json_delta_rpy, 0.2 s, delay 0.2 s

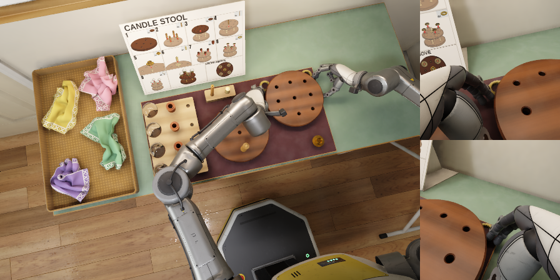R 682 -330 35, -5 42 -90, 100 0 -6, 69, tips 12 8 134, 25 93 135, 6 94 135, -11 43 71. L 681 -91 36, -4 -42 -91, -100 0 5, 69, tips 12 -8 134, 26 -93 136, 7 -94 135, -11 -44 72. Base. Camera 423 217 1087, 17 -6 -98, -30 -95 0

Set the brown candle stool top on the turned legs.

{"right": {"position": {"x": 0.3, "y": 2.3, "z": 0.3}}, "left": {"position": {"x": -0.6, "y": -2.3, "z": -0.3}}}
